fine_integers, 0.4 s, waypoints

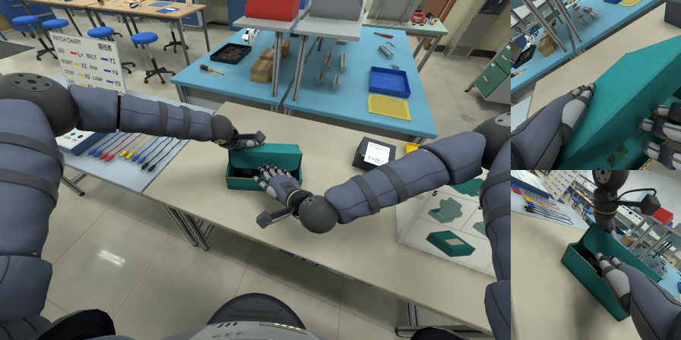R 433 -31 80, 19 17 -97, 92 30 24, 30, tips 56 104 75, 27 143 97, 6 154 101, -17 145 97, -40 122 86. L 587 49 74, -13 -11 -99, -96 26 9, 30, tips 54 -104 75, 27 -144 96, 4 -153 102, -17 -145 97, -40 -123 85. Base. Head 2 50. Camera 126 3 587, 64 3 -77, 4 -100 0
43285,-3118,7971,17804,24918,3929,2971,5560,10366,7462,2667,14295,9686,566,15380,10133,-1733,14486,9726,-3982,12243,8553,58697,4912,7364,18132,-23558,168,2963,5408,-10415,7458,2689,-14416,9641,431,-15342,10207,-1735,-14515,9742,-3982,-12287,8517,0,0,0,425,8806

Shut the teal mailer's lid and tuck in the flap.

43461,-3833,7438,17853,24978,3856,2915,5632,10343,7432,2632,14267,9713,156,15245,10267,-1733,14497,9713,-3984,12252,8542,58620,4921,6729,18223,-23809,462,2990,6004,-10177,7435,2693,-14036,10021,449,-15274,10268,-1729,-14501,9759,-3996,-12243,8561,4,1,1,433,8807
